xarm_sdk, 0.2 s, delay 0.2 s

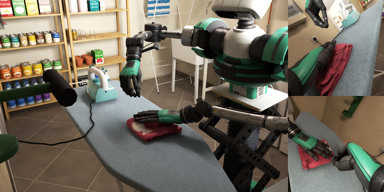R 505 -113 994, -7 20 -98, 77 64 8, 0, tips 14 44 123, 22 52 126, 4 50 125, -12 51 122, -28 53 109. L 477 -11 859, 29 -34 -90, -61 66 -44, 29, tips 55 -104 75, 27 -144 97, 4 -153 102, -17 -142 101, -40 -123 85. Base. Camera 963 750 1388, -45 -80 -38, -87 50 -2
right.set_servo_cartesian([505.5, -113.3, 993.8, 175.5, -11.6, 130.7])
right.set_gripper_position(0)
right.move_thumb(14.2, 43.5, 123.3)
right.move_index(22.2, 52.3, 125.6)
right.move_middle(3.7, 49.7, 125.3)
right.move_ring(-12.4, 51.1, 121.8)
right.move_little(-27.9, 53.1, 109.4)
left.set_servo_cartesian([476.5, -10.6, 859.5, -153.6, -0.8, -137.7])
left.set_gripper_position(261)
left.move_thumb(55.3, -103.9, 74.7)
left.move_index(26.8, -143.7, 96.6)
left.move_middle(4.5, -153.0, 102.2)
left.move_ring(-17.2, -142.3, 101.0)
left.move_little(-39.9, -123.0, 85.0)
base.move(0.0, 0.0, 0.0)

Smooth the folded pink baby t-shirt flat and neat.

right.set_servo_cartesian([505.6, -113.5, 993.7, 175.5, -11.7, 130.7])
right.move_thumb(14.3, 45.4, 122.8)
right.move_index(21.7, 49.7, 124.8)
right.move_middle(4.0, 48.5, 124.2)
right.move_ring(-12.4, 51.2, 121.8)
right.move_little(-27.8, 53.1, 109.4)
left.set_servo_cartesian([488.6, -20.9, 839.4, -153.8, -0.8, -135.8])
left.move_thumb(55.8, -104.5, 74.1)
left.move_index(26.2, -143.0, 97.5)
left.move_middle(4.5, -152.0, 102.6)
left.move_ring(-18.1, -145.2, 97.2)
left.move_little(-39.8, -123.1, 84.8)
base.move(0.2, 0.0, 0.0)
